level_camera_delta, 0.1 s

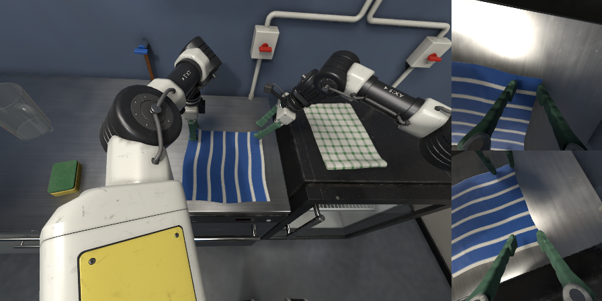R 173 589 488, -42 90 9, 21 0 98, 46. L -79 627 494, 0 100 0, -2 0 100, 46. Camera 1498, 6 84 55, 100 -7 0

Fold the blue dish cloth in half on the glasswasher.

R498518508500503500503 L500503500500500500503
